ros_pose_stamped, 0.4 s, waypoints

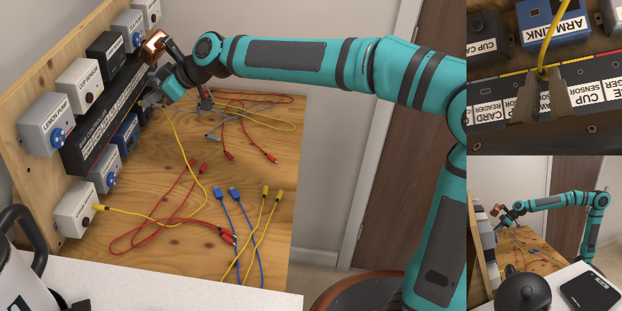R 604 -495 155, 74 -28 -61, 36 93 0, 11. Camera 555 428 738, -13 -75 -65, -98 18 -1
pose: {position: {x: 0.6041, y: -0.4946, z: 0.1552}, orientation: {x: 0.164, y: 0.882, z: -0.079, w: 0.435}}
gripper: {position: 0.0114}

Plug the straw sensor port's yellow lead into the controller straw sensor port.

pose: {position: {x: 0.6094, y: -0.4971, z: 0.1558}, orientation: {x: 0.162, y: 0.882, z: -0.083, w: 0.435}}
gripper: {position: 0.0000}
